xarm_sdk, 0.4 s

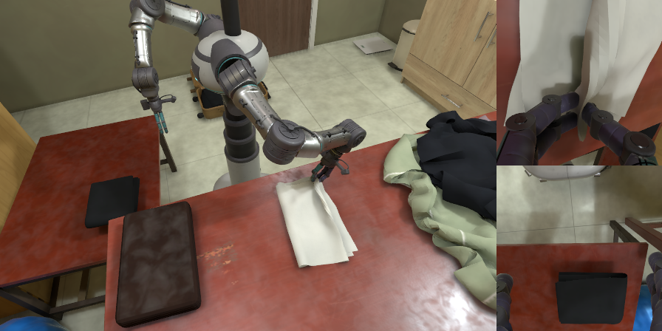R 273 40 860, 0 0 -100, 0 100 0, 83, tips 0 -50 96, 8 49 97, -8 49 97. L -139 397 785, 56 7 -83, 82 10 56, 0, tips 0 6 97, 8 -5 97, -8 -4 97. Camera 167 888 1472, -14 -66 -74, -95 29 -8
right.set_servo_cartesian([272.6, 39.8, 860.5, 180.0, 0.0, -179.9])
right.set_gripper_position(850)
right.move_thumb(0.0, -49.8, 96.1)
right.move_index(7.6, 49.0, 96.9)
right.move_middle(-7.6, 49.0, 96.9)
left.set_servo_cartesian([-139.4, 397.5, 785.0, 145.9, -0.1, 97.2])
left.set_gripper_position(0)
left.move_thumb(0.0, 5.8, 96.7)
left.move_index(7.6, -5.1, 96.9)
left.move_middle(-7.6, -4.4, 96.9)

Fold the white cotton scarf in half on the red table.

right.set_servo_cartesian([272.8, 39.7, 860.5, 180.0, 0.1, -179.9])
left.set_servo_cartesian([-149.5, 364.5, 775.2, 139.9, 0.0, 100.9])
left.move_thumb(0.0, -7.3, 90.1)
left.move_index(7.6, 4.3, 93.1)
left.move_middle(-7.6, 4.4, 93.1)
